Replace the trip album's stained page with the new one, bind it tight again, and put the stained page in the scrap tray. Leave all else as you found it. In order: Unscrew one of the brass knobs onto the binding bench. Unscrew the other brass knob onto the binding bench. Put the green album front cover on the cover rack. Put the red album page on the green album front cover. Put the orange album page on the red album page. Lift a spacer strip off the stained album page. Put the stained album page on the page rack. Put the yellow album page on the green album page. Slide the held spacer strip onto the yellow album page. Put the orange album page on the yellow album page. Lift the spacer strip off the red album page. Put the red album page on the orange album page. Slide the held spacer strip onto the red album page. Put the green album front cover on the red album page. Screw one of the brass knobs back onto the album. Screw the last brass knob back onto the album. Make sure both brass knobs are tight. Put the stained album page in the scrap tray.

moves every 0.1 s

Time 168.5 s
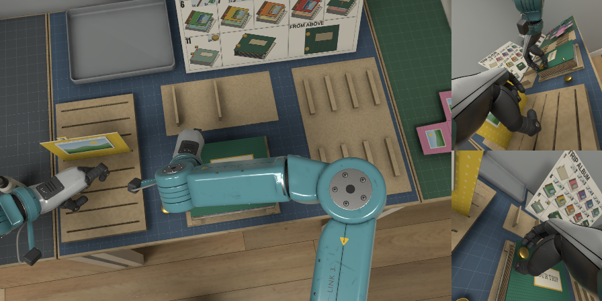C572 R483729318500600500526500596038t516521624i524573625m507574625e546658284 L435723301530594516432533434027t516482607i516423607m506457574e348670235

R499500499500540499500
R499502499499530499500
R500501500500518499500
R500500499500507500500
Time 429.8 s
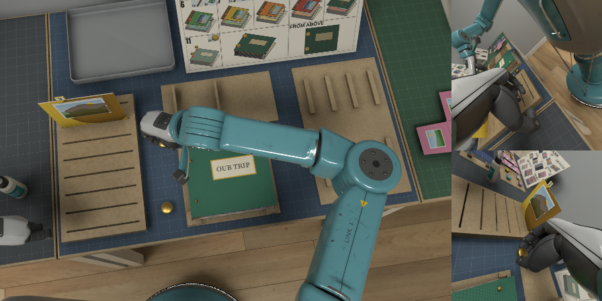C572 R470724326500600501414500551015t515531624i524561625m506562625e561681296 L405721275499600500401499486023t516480606i517427607m506456574e334668221

R507499496500481500500m499487494
R507499496499481500500
R507499496499481500500
R507499497500482500500
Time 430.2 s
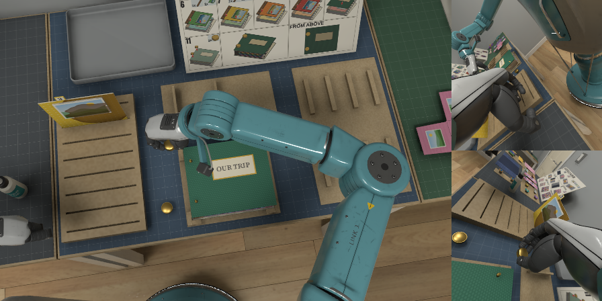C572 R473724324499600500403500525015t514531624i525561625m506562625e564681295 L405721275499600500401499486023t516480606i517427607m506456574e334668221

R507499496500482500500
R506499496500481500500
R505500496500481500500t505523491
R505500496500481500500
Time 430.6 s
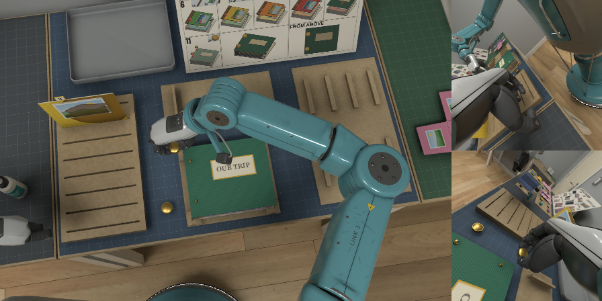C572 R476723322499600500400499498014t513532624i525561625m506562625e563682295 L405721275499600500401499486023t516480606i517427607m506456574e334668221

R505499497500481500500
R505500497500481500500e493498503
R505500498500481500500
R506500498500482500500
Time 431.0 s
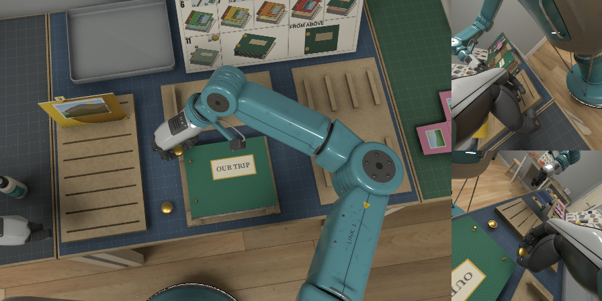C572 R478723321499600500405499470014t514532623i525561625m506562625e561682296 L405720275499600500401499486023t516480606i517427607m506456574e334668221

R505501497500482499500
R505501497500481499500
R505501498500481500500t504522492i497488496m500487494
R505502498500482500500
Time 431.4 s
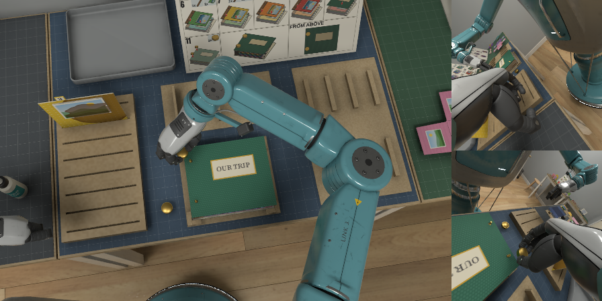C572 R480724320499600500417499445014t514532623i525561625m506562625e557683298 L405721275499600500401499486023t516480606i517427607m506456574e334668221

R504502497500482500500
R503502497500481500500
R503501498500481500500
R503502498500481499500
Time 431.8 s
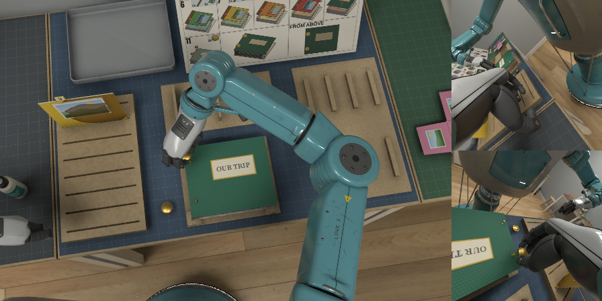C572 R482724319498600499435499424014t515532624i525561625m506562625e552683300 L405721275499600500401499486023t516480606i517427607m506456574e334668221

R503502498500482499500e488496505
R503503498500483500500
R503502499500485500500
R502502499500488500500
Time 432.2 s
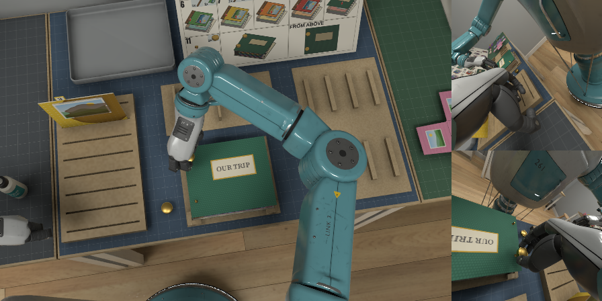C572 R483725318499600499456499410014t515532624i525561625m506562625e547682301 L405721275499600500401499486023t516480606i517427607m506456574e334668221

R501501499500492500500
R501501499500496500500t504522492i497487495
hold
R500500500
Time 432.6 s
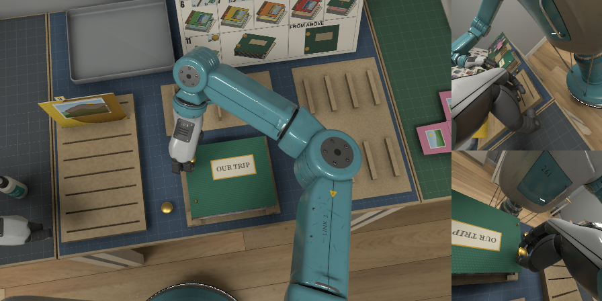C572 R483726318499600499463499407014t515532624i525561625m506561625e545683302 L405721275499600500401499486023t516480606i517427607m506456574e334668221

hold
hold
R499501500
R499502500
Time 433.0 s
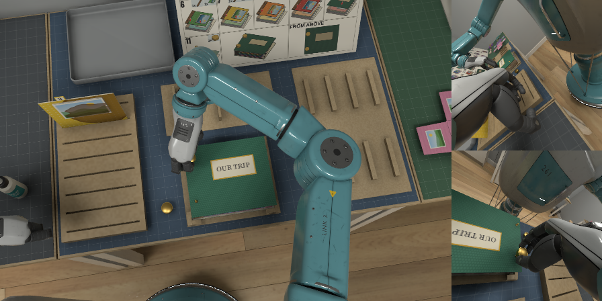C572 R483726318499600499463499407014t516532624i525561625m506561625e545683302 L405721275499600500401499486023t516480606i517427607m506456574e334668221

R499503500
R499503500
R500503500
R500503500
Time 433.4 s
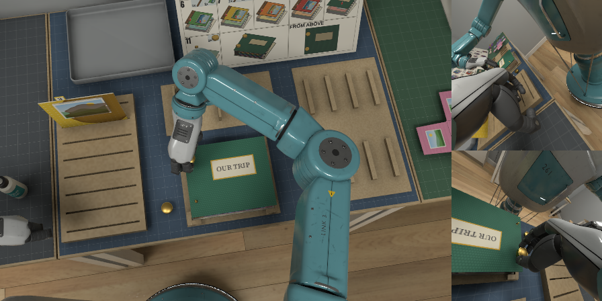C572 R483727318499600499463499407014t516532624i525561625m506561625e545683302 L405721275499600500401499486023t516480606i517427607m506456574e334668221

R500503500
R500503500
R500503500
hold
hold
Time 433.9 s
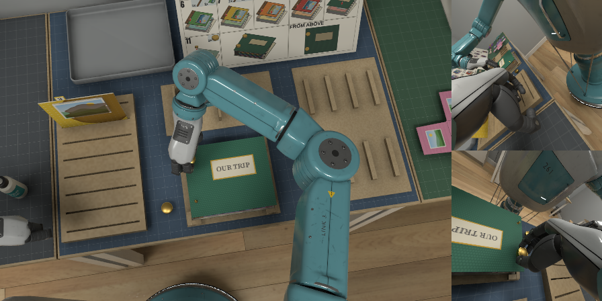C572 R483728318499600499463499407014t516531624i525561625m506561625e545684302 L405721275499600500401499486023t516480606i517427607m506456574e334668221

R500501500500509500500
R500501500500521499500
R500501500500533499500e530501491
R500502500500542500500
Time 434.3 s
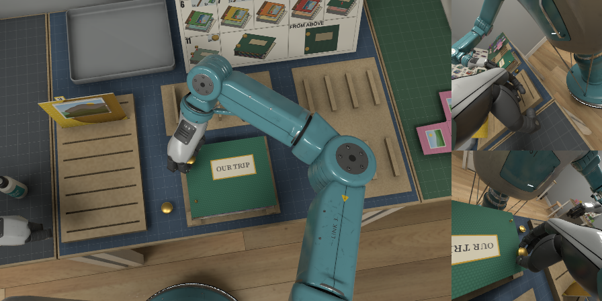C572 R483728318500600500433500426014t516531624i525561625m506561624e552684300 L405721275499600500401499486023t516480606i517427607m506456574e334668221

R501502500500547500500t502523492i496487495m500489496
R501502500500548500500
R501502500500548500500e536496481
R501502500500548500500
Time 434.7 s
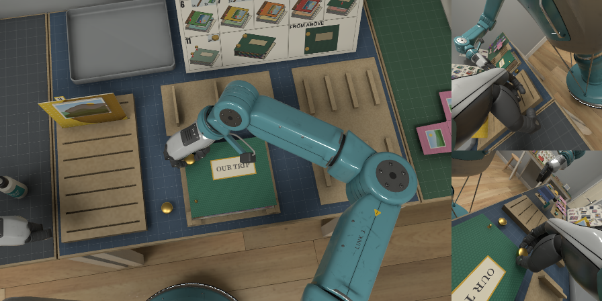C572 R483728318500600500401500486015t515531624i523561625m506561625e567684292 L405720275499600500401499486023t516480606i517427607m506456574e334668221

R501502500500548500500
R501502500500548500500
R501502499500548500500
R500502499500548500500
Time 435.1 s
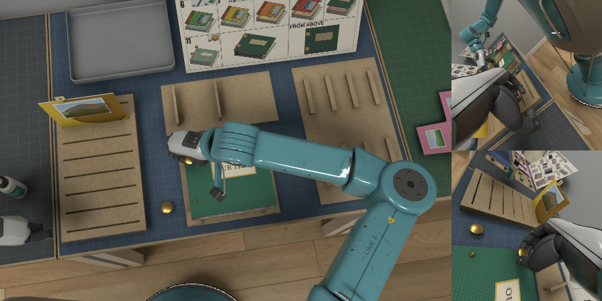C572 R483728317500600500415500553015t515531624i523561625m506561625e574683288 L405721275499600500401499486023t516480606i517427607m506456574e334668221

R500502499500548500500
R500502499500548500500
R500502499500548500500e470510516
R500502499500548500500
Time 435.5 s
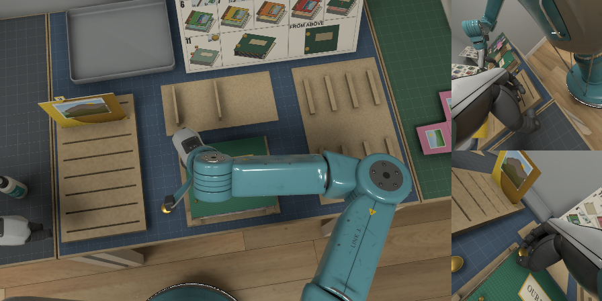C572 R483728317500600500469500595014t515531624i523561625m506561625e566687292 L405721275499600500401499486023t516480606i517427607m506456574e334668221

R500502499500548499500
R499502499499548499500e453500519
R499502499499548499500e454482520
R499502499499546499500e456464519
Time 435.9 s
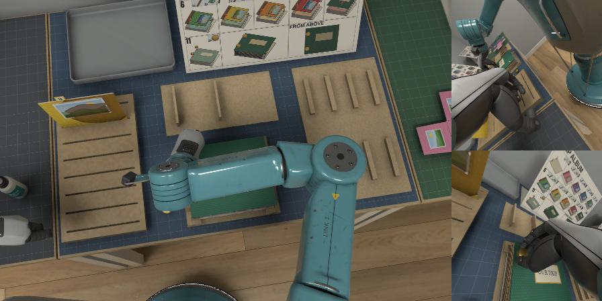C572 R483729317499600500537501593014t514531624i523561625m506561625e549686300 L405721275499600500401499486023t516480606i517427607m506456574e334668221

R499502499500538499500e464463514
R499501499500528499500e474472507 Le500497500
R500501499500516499500
hold
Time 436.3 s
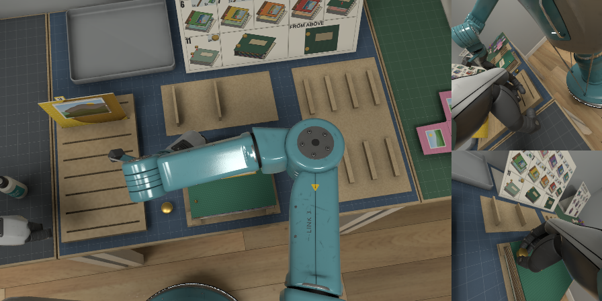C572 R483728317500600500566500575014t514531624i523561625m506561625e538675304 L405720275499600500401499486023t516480606i517427607m506456574e334667221

hold
R499502500499500500500
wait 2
Rt501512497i499494498m500494498
Rt501500500i500499500m500499500
Rt500499500i500501500m500501500
Rt500499500i500502500m500502500
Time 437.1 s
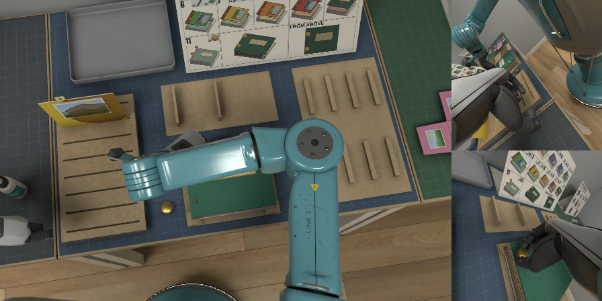C572 R483728317500600500567500575017t514530624i523562625m506562625e538675304 L405721275499600500401499486023t516480606i517427607m506456574e334667221

Rt500498500i500502500m500502500
Rt500498500i500502500m500502500
Rt501492500i500509500m500509500
Rt501490500i500513500m501514499
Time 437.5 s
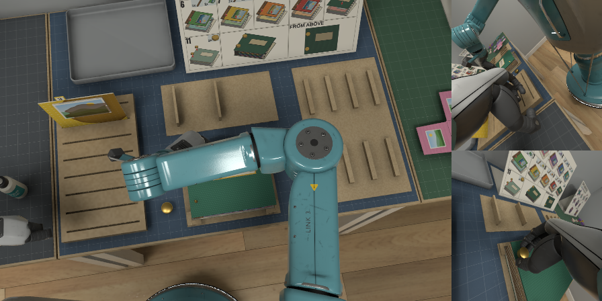C572 R482729317500600500566500575025t514526624i523566625m506566626e537675304 L405721275499600500401499486023t516480606i517427607m506456574e334667221

Ri500510500
Ri500504500m501505500
hold
Rm500498500
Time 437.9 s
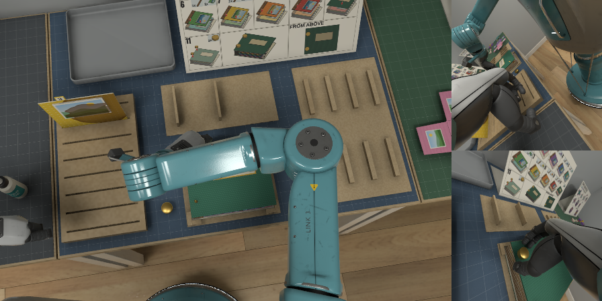C572 R482729317500600499566500575043t515518624i523576625m507577625e537675304 L405721275499600500401499486023t516480606i517427607m506456574e334667221

R500500500500495500500m500499500e503490501
R501500500500485500500
R501500500500474500500
R501500500500462500500e531487494
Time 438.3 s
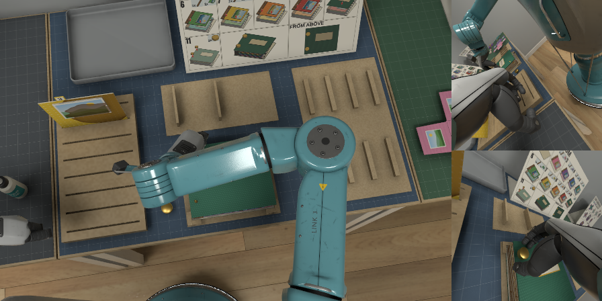C572 R483729317501600500543500590043t515518624i523575625m507576625e542671304 L405720275499600500401499486023t516480606i517427607m506456574e334668221

R501500499500455500500
R501499499500453500500
R501500500500453501500e545493484
R500500501500453501500
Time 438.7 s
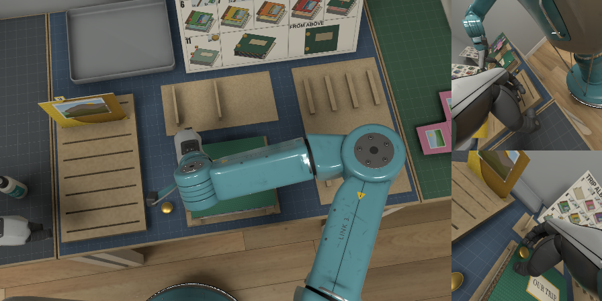C572 R483729317501600500476500597043t515518624i523575625m507576625e559667298 L405721275499600500401499486023t516480606i517427607m506456574e334667221

R500500501499452501500
R501500500499452501500e531492481
R501500500500455501500
R500499501500459501500
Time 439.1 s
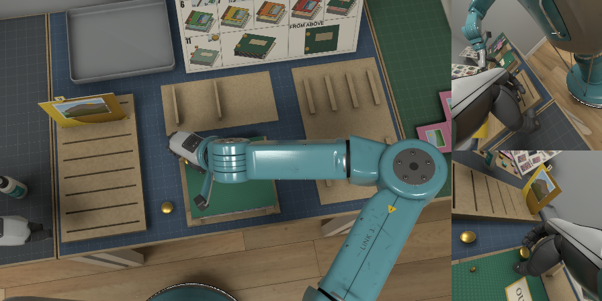C572 R483729317501600500420501561043t515518624i523575625m507576625e572664291 L405720275499600500401499486023t516480606i517427607m506456574e334667221

R500500501499463501500
R500499502500465501500
R500500502500465501500
R500500502500463500500e493522506
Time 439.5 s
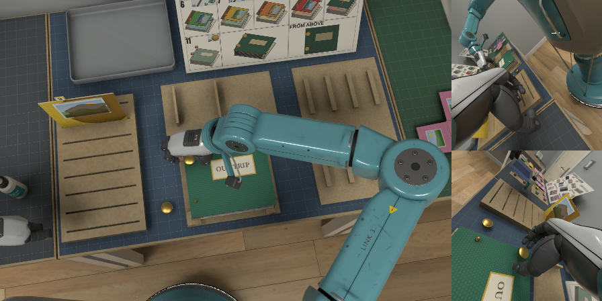C572 R483729318500600500401500513043t515518624i523575625m507576625e572663291 L405721275499600500401499486023t516480606i517427607m506456574e334667221

R500500501500458500500
R500500500500454501500
R499499500500452501500
R499500500500452500500
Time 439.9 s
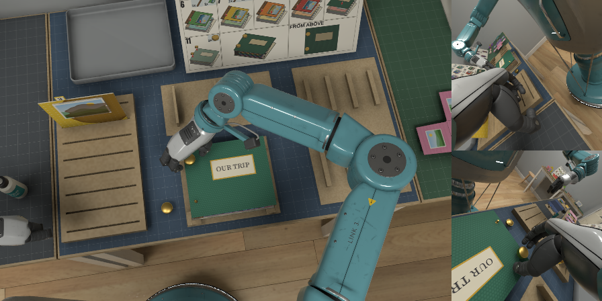C572 R483729318499600500414499449043t515518624i523575625m507576625e564672296 L405721275499600500401499486023t516480606i517427607m506456574e334667221

R499501500500452500500e459505517
R500501500500455500500
R500500501501464500500
R500500501501475499500
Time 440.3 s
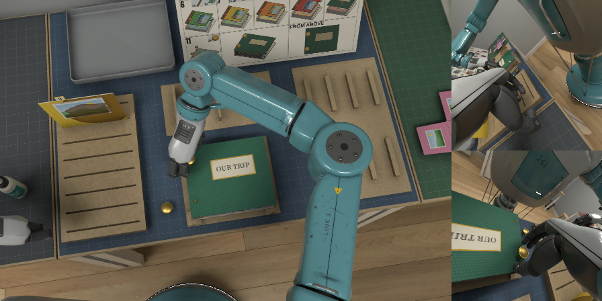C572 R483729318498600499457498410043t515518624i523575625m507576625e548674302 L405721275499600500401499486023t516480606i517427607m506456574e334667221

R500500500501487499500
hold
hold
Rt500501500m500499500
Rt500505500i500496500m500495500
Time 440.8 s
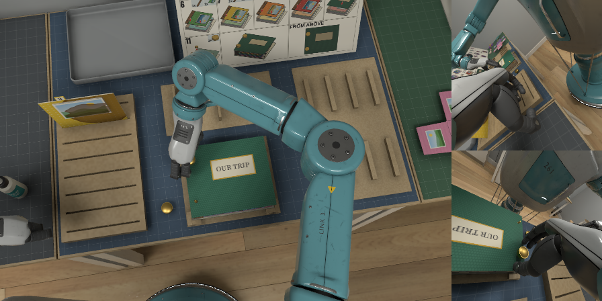C572 R483729318499600499463499407042t515519624i523575625m507575625e545674303 L405721275499600500401499486023t516480606i517427607m506456574e334667221

hold
Rt500504500i500496500m500495500
Rt500504500i500496500m500495500
Rt500504500i500496500m500495500
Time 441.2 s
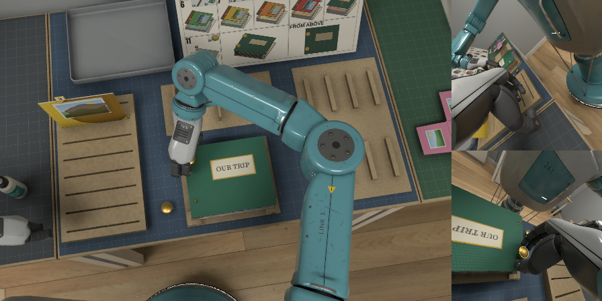C572 R483729318499600499463499407030t515524624i523570625m507569625e545674303 L405721275499600500401499486023t516480606i517427607m506456574e334667221

Rt500504500i500496500m500495500
Rt500504500i500496500m500495500
Rt500504500i501496500m500495500
Rt500504500i500496500m500495500
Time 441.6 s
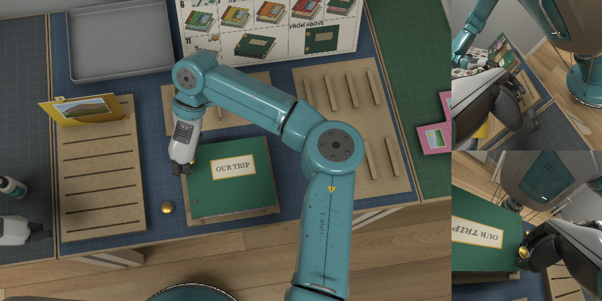C572 R483729318499600499463499407021t515528624i524565625m507564626e545674303 L405721275499600500401499486023t516480606i517427607m506456574e334667221

Rt500504500i500496500m499500500
Rt500499500i500498500m500501500
Rt500507498i500497499m500495498
Rt501516495i499493498m500490496
Rt501515496
Rt502516495i499492497m499491496
Rt502517494m499490496
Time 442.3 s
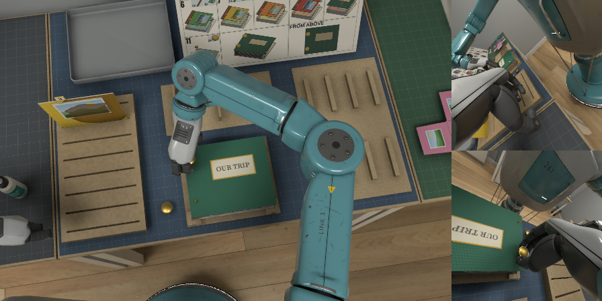C572 R483729318499600499463499407017t515531624i524563625m507562625e545674303 L405721275499600500401499486023t516480606i517427607m506456574e334667221

Ri498492497
Rt502517494
Rt502518494i498491497
R500500500500503500500
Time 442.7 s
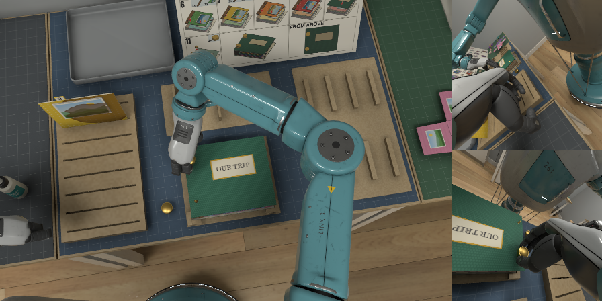C572 R483729318499600499463499407016t515531624i523563625m506562625e545674303 L405721275499600500401499486023t516480606i517427607m506456574e334667221

R500500500500512500500t503519494m500490496e510497498
R500500500500523500500t503519493i499490497
R501500500500535500500t503520493
R501500499500543500500t502522492i498489497m499489496e539497487
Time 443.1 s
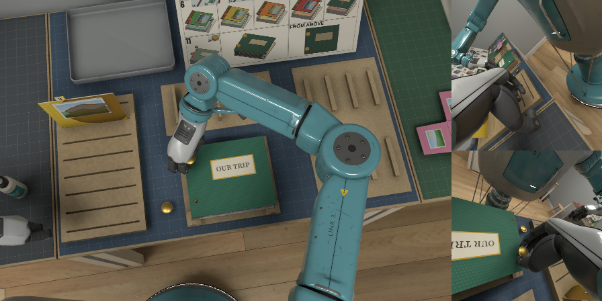C572 R483729318499600500436500423016t515531624i524563625m507562625e553674300 L405721275499600500401499486023t516480606i517427607m506456574e334667221

R501500499500547500500t502523491m499488495
R501500499500548500500i498489496
R501500499500548500500t503523491e531487483
R501501499500546500500
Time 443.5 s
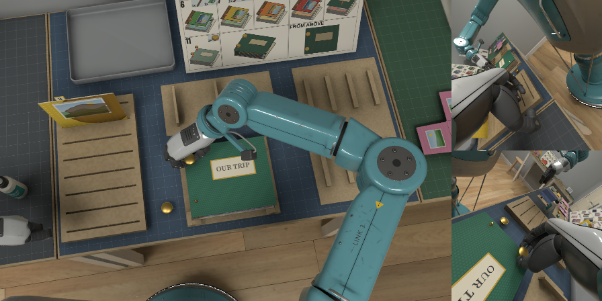C572 R483729318500600501402500482015t515532624i524563625m506561625e568670293 L405720275499600500401499486023t516480606i517427607m506456574e334667221

R500501499500543500500
R500501498499539501500
R500501498499538500500e507504495
R500501498500540500500e503517499
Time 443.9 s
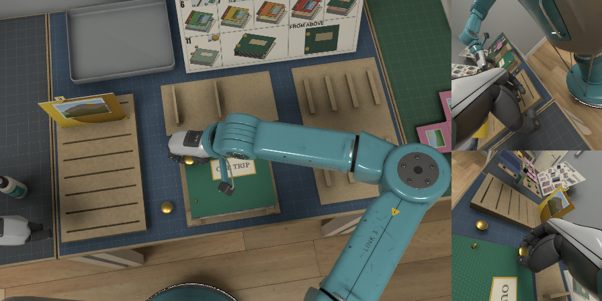C572 R483729318500600499408501540015t515532623i524563625m506561625e574667290 L405721275499600500401499486023t516480606i517427607m506456574e334667221

R500501499501543500500
R499500499500546500500
R499500499500547500500
R498500499500548500500
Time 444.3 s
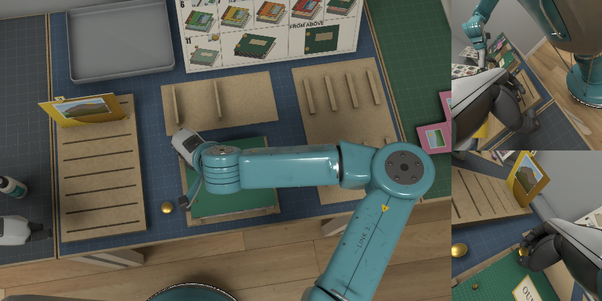C572 R483729317500600499451500587015t515532623i524563625m506561625e569672293 L405720275499600500401499486023t516480606i517427607m506456574e334668221

R498501499500548499500e457505520
R498501500500548499500e452501520
R498501500500548499500e450496517
R498501500500548499500e450486515
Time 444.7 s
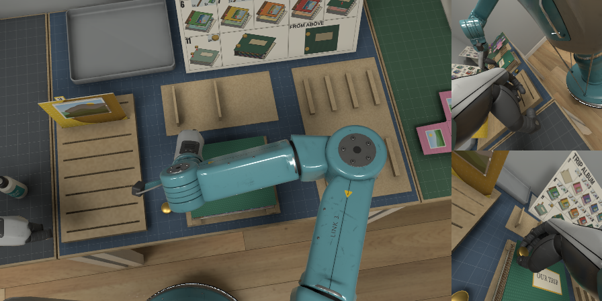C572 R483729317499600499519501598015t514532623i524563624m506561625e551673301 L405721275499600500401499486023t516480606i517427607m506456574e334668221

R498501500500543498500e454478510
R498501501500534498500e464479506
R498500501500523499500e476484502
hold
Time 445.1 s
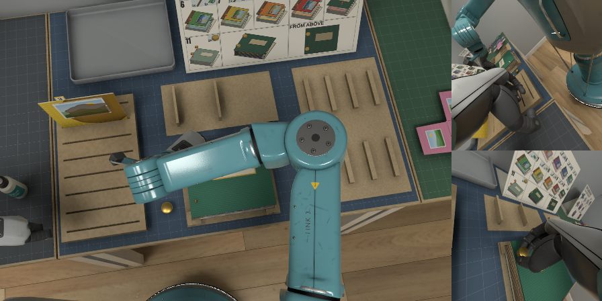C572 R483729317500600499564501576015t514532623i524563624m506561625e537665304 L405721275499600500401499486023t516480606i517427607m506456574e334667221

R499500501500503500500
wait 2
Rt503513496i499494498m500494497
Rt500501500i500499500m500499500
Rt500499500i500501500m500501500
Rt500499500i500502500m500501500
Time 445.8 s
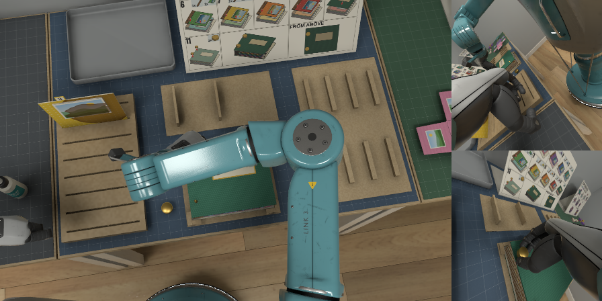C572 R482729317500600499567501575019t514529624i524564625m506563625e536665304 L405721275499600500401499486023t516480606i517427607m506456574e334667221

Rt500499500i500502500m500502500
R499501500t500498500i500503500m500502500
Rt501492500i500508501m500510500
Rt501489500i500511500m500514499
Ri500507500m500511499
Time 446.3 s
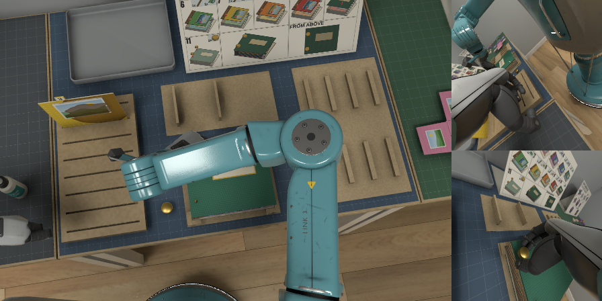C572 R482729317500600499566501575034t514523624i524572625m506572625e536665304 L405721275499600500401499486023t516480606i517427607m506456574e334667221

Rm500504500
hold
Ri500501501
R500500500500496500500e501493500
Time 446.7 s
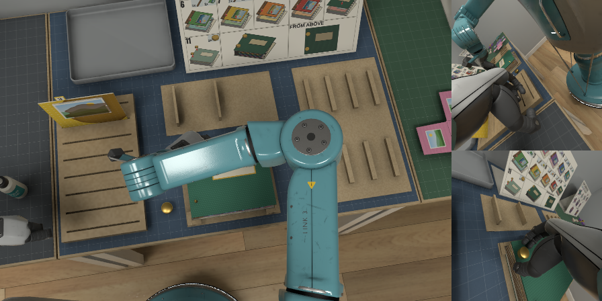C572 R482729317500600499566501575043t515518624i524576626m506576625e536665304 L405721275499600500401499486023t516480606i517427607m506456574e334667221

R500500500500487500500e505483499
R501499500500475500500
R501499500500463500500
R501500500500456500500
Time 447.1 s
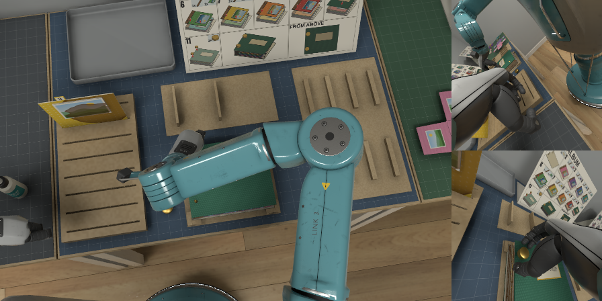C572 R483729317501600499529501596043t515518624i524576626m506576625e542659303 L405720275499600500401499486023t516480606i517427607m506456574e334668221

R501500500500453501500
R501500500500452501500e546496484
R501500500500452501500
R501500500500453501500
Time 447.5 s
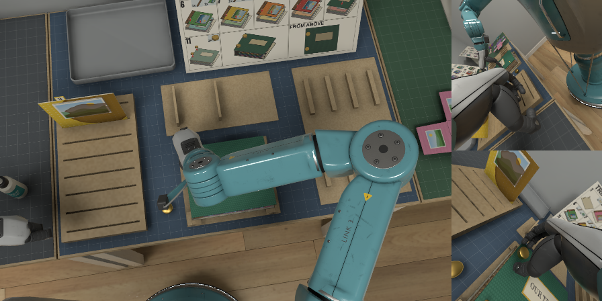C572 R483729317501600500461501592043t515518624i524576626m506576625e560658297 L405720275499600500401499486023t516480606i517427607m506456574e334667221

R501501500500453501500e531494483
R501500501500456501500 Le500500500
R500499501499462501500
R500498501499467501500
